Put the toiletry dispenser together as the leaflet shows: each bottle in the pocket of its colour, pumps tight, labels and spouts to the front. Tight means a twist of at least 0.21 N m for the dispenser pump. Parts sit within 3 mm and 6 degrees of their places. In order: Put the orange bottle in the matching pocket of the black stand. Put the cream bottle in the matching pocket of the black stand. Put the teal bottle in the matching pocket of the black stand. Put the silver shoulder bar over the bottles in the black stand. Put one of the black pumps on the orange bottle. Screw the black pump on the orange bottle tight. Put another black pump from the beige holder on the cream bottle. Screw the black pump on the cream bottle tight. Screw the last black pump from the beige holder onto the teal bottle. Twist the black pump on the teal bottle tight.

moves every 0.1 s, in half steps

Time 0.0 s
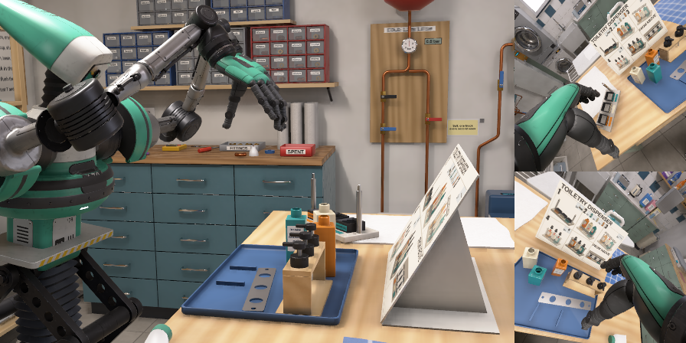C510 R497528554500600500593501463096t515488623i521606624m504606625r487607622l472604602e429519501 L494525649500600500407500537096t515512623i521394624m504394625r487393622l472396602e440539706

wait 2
Li501500500r500511501l500502501
Li502500500m501500500r500542494l502524507
Lm502500500r502564467l506554496
Li502500500r503552448l507562468
Lr502525453l504539454
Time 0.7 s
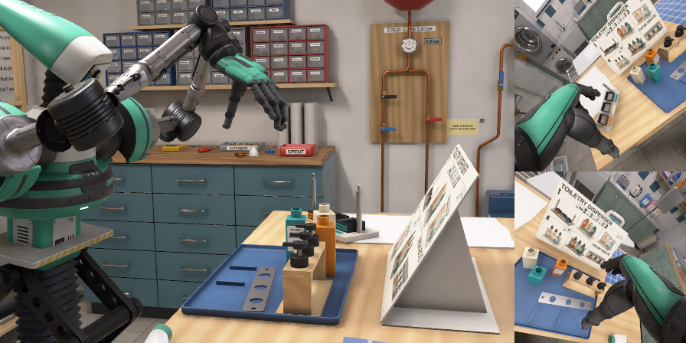C510 R497529554500600500593501463096t515488623i521606624m504606625r487607622l472604602e429519501 L494525649500600500407500537096t515512623i523395624m506394625r489456592l477449599e440539706

Lr501504475l502512462
hold
Lr500500498l501500495
Lr500500498l500500498
L506502504498502502500
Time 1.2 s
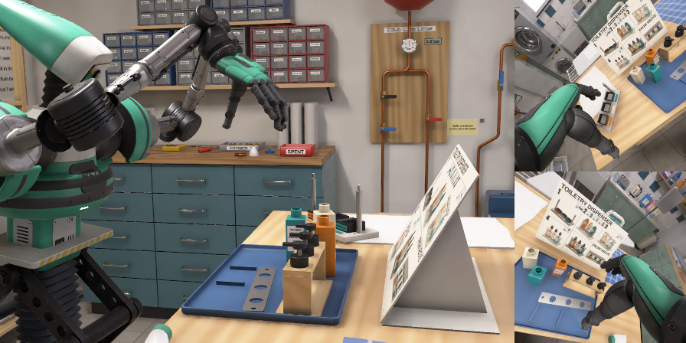C510 R497529554500600500593501463096t515488623i521606624m504606625r487607622l472604602e429519501 L494525649500600500407500537096t515512623i524395624m506394625r490460567l479461561e440539706

L516508510496504502500l500500499
L526516515492506504500e510530494
L534526515488510506500e514538490
L544534513486516506500e518546487
L552544508486520506500e527550479
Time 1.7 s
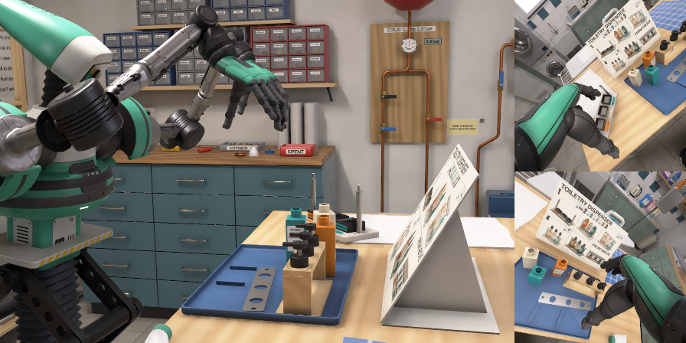C510 R497529554500600500593500463096t515488623i521606624m504606625r487607622l472604602e429519501 L502530652495600492411500545096t515512623i524395624m506394625r490460566l478461560e443546704

L560550496486524506500e537554469
L565556480486530506500e545550459
L567562458488536504500e549548451
L568562436490538500500e556542442
L565558414492542496500e560534432
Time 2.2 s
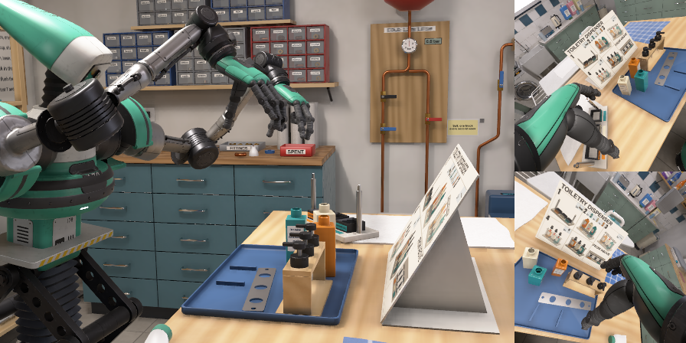C510 R497529554500600500593500463096t515488623i521606624m504606625r487607622l472604602e429519501 L519545644487598482428502569096t515512623i524395624m506394625r490460566l478461560e455559693

L559550398496544494500
L551540385500546490500
L542530379502544486500e554496422
L530522381506542484500e546486427
R498498500 L521514391508538484500e540480433
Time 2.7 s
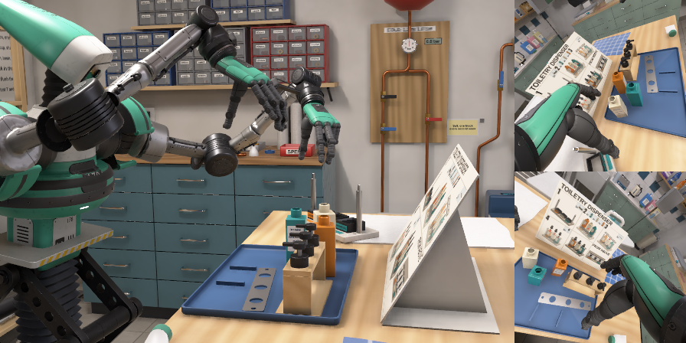C510 R497529554500600500593501463096t515488623i521606624m504606625r487607622l472604602e429519501 L531555617487598488459506591096t515512623i524395624m506394625r490460566l478461560e471560672

L515508402508534484500e534478439
L510502418508528484500e526476449
L506500438508522486500e517478460
L501500458506516490500e511484474
L501498478502508494500
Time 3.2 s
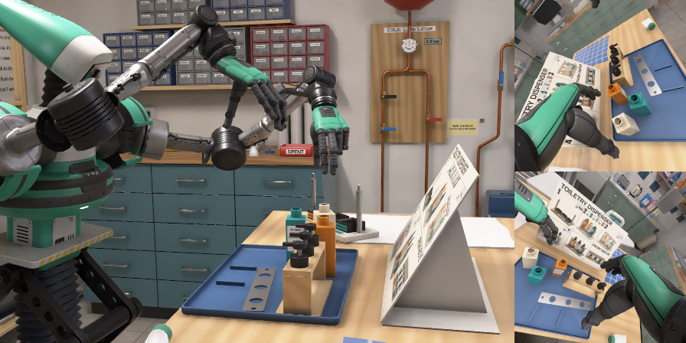C510 R497528554500600500593501463096t515488623i521606624m504606625r487607622l472604602e429519501 L535557595499600500487500599096t515512623i524395624m506394625r490460566l478461560e478554658

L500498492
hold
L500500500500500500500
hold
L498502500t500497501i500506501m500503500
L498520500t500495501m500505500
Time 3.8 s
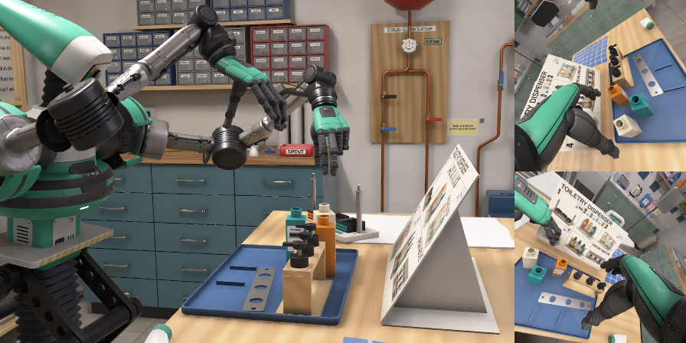C510 R497528554500600500593501463096t515488623i521606624m504606625r487607622l472604602e429519501 L535557593500600500488500599096t515512623i524396625m506394625r490460566l478461560e478553658

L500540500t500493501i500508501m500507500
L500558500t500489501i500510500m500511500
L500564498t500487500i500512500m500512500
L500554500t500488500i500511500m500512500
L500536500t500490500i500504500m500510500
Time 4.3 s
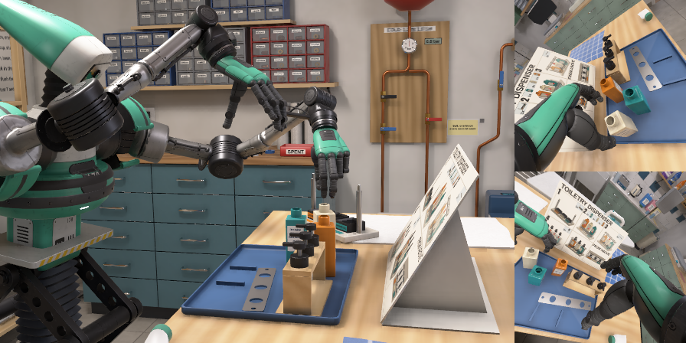C510 R497529554500600500593501463096t515488623i521606624m504606625r487607622l472604602e429519501 L535571593500600500488500599069t515496625i524412626m506410625r490460566l478461560e475561661

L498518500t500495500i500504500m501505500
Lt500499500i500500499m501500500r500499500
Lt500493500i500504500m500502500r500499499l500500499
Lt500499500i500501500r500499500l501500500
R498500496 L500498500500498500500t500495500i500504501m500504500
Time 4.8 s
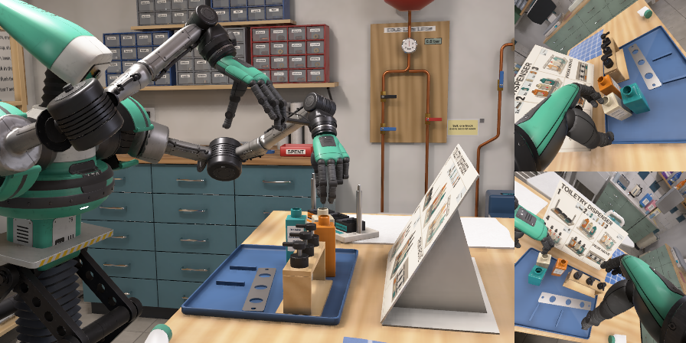C510 R497528554500600500593501463096t515488623i521606624m504606625r487607622l472604602e429519501 L535574593500600500488500599056t515488625i524417625m506416625r490460565l478461559e475562661

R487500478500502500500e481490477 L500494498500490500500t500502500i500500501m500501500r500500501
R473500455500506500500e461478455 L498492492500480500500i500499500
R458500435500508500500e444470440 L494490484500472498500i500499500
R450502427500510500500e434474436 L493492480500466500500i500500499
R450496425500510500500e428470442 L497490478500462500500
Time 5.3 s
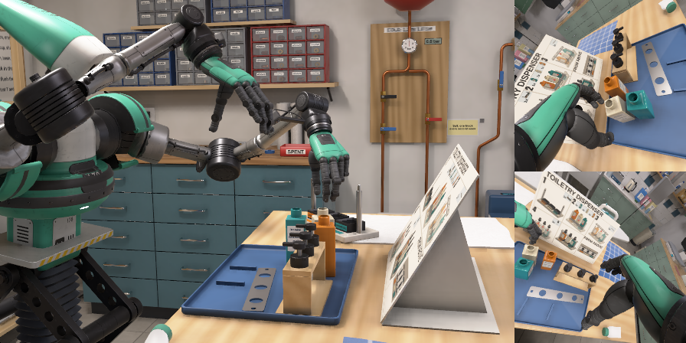C510 R489529541500600500591500458096t515488623i521606624m504606625r487607622l472604602e417514489 L534572590500600500469500595057t515489625i524417626m506417625r490460566l479461560e474562663

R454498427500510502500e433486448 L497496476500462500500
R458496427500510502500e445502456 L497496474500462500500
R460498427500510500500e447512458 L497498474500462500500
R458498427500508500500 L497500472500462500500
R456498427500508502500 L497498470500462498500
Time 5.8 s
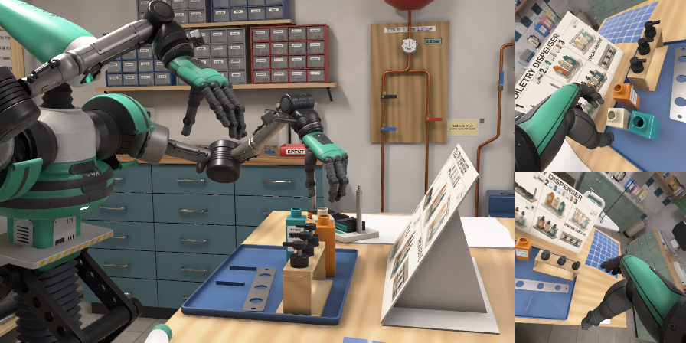C510 R478529521500600500587500450096t515488623i521606624m504606625r487607622l472604602e401515477 L534571584499600500437500578057t515489625i524417625m506417625r490460566l479461560e474564661

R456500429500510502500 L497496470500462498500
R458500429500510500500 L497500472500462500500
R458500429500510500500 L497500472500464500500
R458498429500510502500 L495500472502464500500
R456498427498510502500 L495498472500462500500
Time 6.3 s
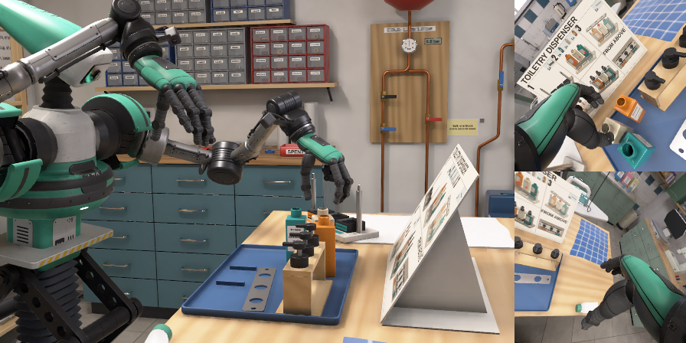C510 R466529502500600501582501442096t515488623i521606624m504606625r487607622l472604602e386520469 L533571576500600500414500551057t515489625i524417625m506417625r490460566l479461560e476563654

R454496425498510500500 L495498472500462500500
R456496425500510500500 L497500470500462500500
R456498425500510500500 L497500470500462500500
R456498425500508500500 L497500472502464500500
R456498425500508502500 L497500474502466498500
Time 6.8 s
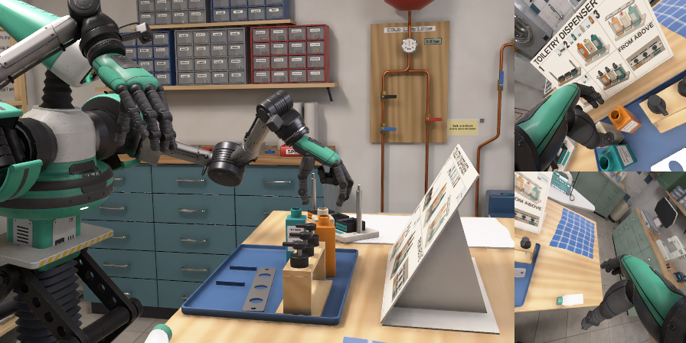C510 R454528481500600501576500435096t515488623i521606624m504606625r487607622l472604602e370525465 L532571568499600500402499518057t515489625i524417625m506417625r490460566l479461560e478562642

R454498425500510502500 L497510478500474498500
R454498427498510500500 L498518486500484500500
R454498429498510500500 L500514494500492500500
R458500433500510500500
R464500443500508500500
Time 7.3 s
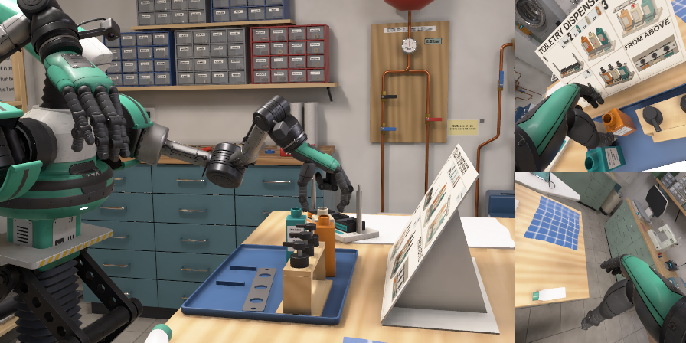C510 R442528461500600501570500429096t515488623i521606624m504606625r487607622l472604602e357530465 L532574564500600500400500504057t515489625i524417625m506417625r490460566l479461560e478563637

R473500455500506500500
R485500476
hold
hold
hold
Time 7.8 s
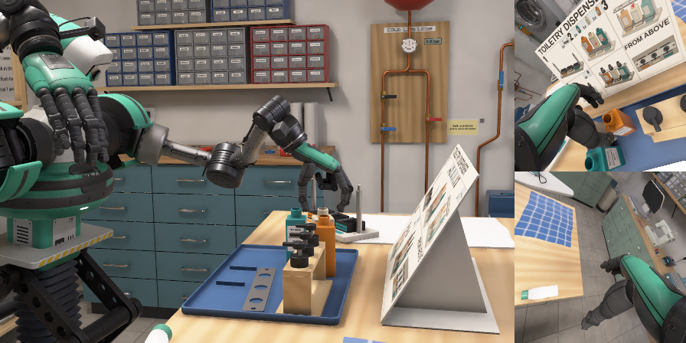C510 R438528455500600501568500427096t515488623i521606624m504606625r487607622l472604602e354531465 L532574565500600500400500504057t515489625i524417625m506417625r490460566l479461560e478563637

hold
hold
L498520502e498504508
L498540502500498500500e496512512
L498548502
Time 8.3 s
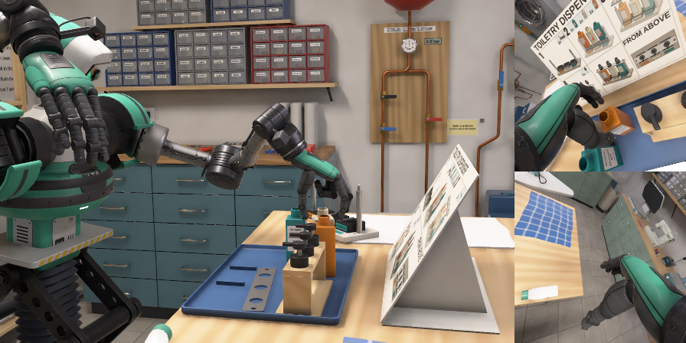C510 R438528455500600501568500427096t515488623i521606624m504606625r487607622l472604602e354531465 L532579565500600500400500503057t515489625i524417625m506417625r490460566l479461560e477564639

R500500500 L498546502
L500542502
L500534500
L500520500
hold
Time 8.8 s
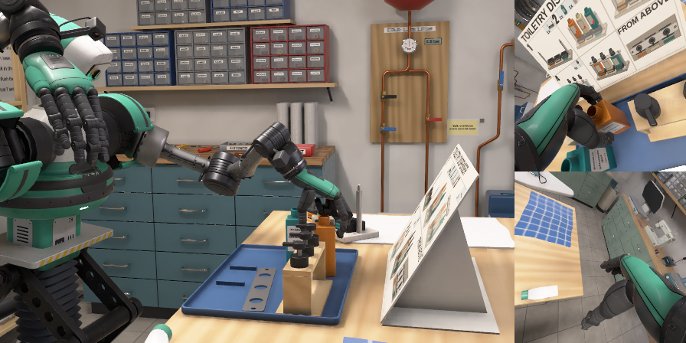C510 R438528455500600501568500427096t515488623i521606624m504606625r487607622l472604602e354531465 L532588565500600500400500503057t515489625i524417625m506417625r490460566l479461560e476568640

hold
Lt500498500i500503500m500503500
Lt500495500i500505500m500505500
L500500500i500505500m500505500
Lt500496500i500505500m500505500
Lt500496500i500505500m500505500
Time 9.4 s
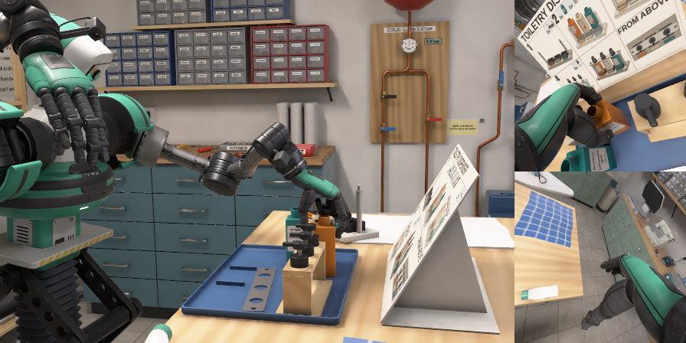C510 R438528455500600501568500427096t515488623i521606624m504606625r487607622l472604602e354531465 L532588565500600500400500503047t515485625i524423625m506423625r490460566l479461560e476568641

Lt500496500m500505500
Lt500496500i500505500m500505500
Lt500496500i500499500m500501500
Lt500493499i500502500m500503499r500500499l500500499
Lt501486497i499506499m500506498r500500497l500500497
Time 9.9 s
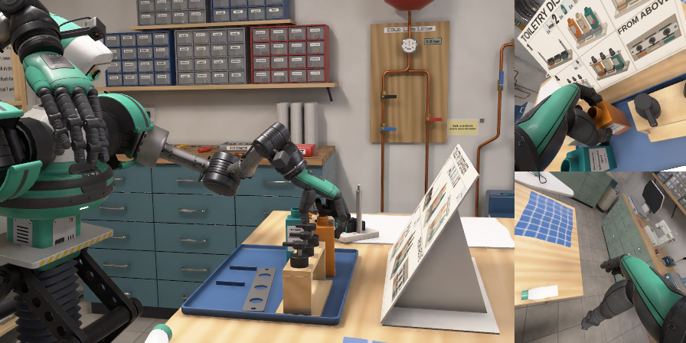C510 R438528455500600501568500427096t515488623i521606624m504606625r487607622l472604602e354531465 L532588565500600500400500503041t515482625i524425625m506425626r490460566l479461560e476568640

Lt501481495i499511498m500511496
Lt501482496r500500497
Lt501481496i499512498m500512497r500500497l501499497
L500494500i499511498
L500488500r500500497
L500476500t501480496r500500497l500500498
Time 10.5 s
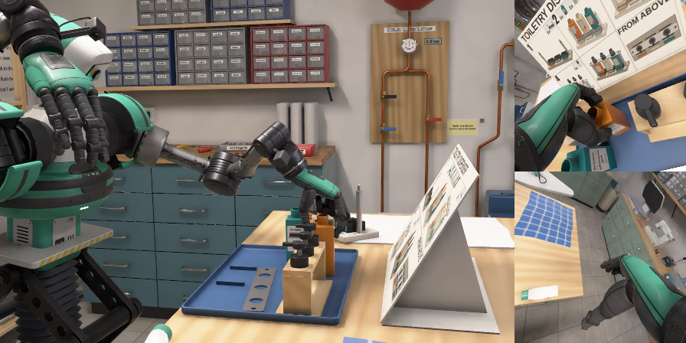C510 R438528455500600501568500427096t515488623i521606624m504606625r487607622l472604602e354531465 L532587565500600500400500503039t515481624i524427625m507427625r490460561l479460555e476568640

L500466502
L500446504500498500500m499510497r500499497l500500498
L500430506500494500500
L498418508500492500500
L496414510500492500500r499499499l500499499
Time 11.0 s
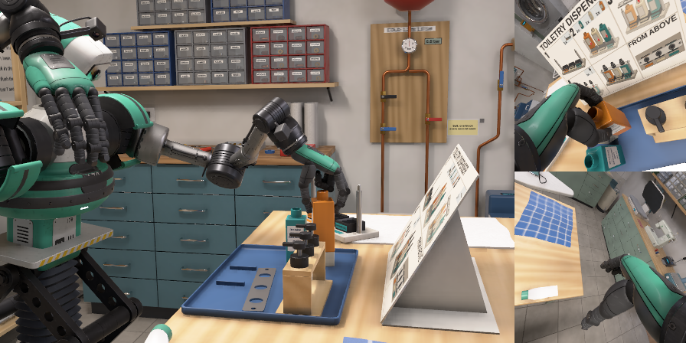C510 R438528455500600501568500427096t515488623i521606624m504606625r487607622l472604602e354531465 L532575566500600500400500500039t515481624i524427625m506427625r490459557l479460552e478562637

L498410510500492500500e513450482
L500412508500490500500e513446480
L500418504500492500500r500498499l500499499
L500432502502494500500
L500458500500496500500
